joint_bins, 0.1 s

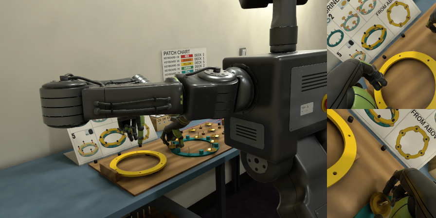R joints 83 13 -103 93 45 -63 76, 504 56 23, 0 -1 -100, 95 33 0, 23, tips 16 20 107, 17 73 108, 6 45 67, -10 41 59, -22 41 54. L joints 103 77 -104 137 58 -70 67, 402 268 141, 0 0 -100, -100 0 0, 37, tips 15 -21 124, 24 -73 125, 7 -73 125, -10 -40 66, -21 -39 60. Torso joints 398. Base. Camera -398 610 439, 84 -49 -22, -51 -86 -7

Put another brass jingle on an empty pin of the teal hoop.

128 128 128 128 128 128 128 22 128 128 128 128 128 128 128 128 128 128 128 128 128 128 128 128 128 128 128 128 128 128 100 128 128 128 128 128 128 128 128 128 128 128 128 128 128 128 128 128 128 128
